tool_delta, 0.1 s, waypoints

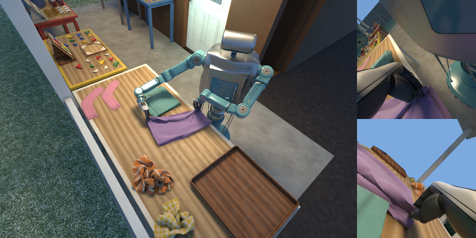R -195 1122 923, 19 85 -48, 31 -52 -79, 0, tips 14 36 124, 17 51 125, 5 50 125. L 206 1131 1052, 11 98 -16, 57 -19 -80, 2, tips 14 -38 125, 21 -55 126, 5 -55 126. Base. Camera 1970, 3 77 64, 100 -4 0

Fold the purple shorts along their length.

R496491510500500500501t504522492i502487495m500494497 L500494508501500500498t503478491i500515494m500508496 B499500500
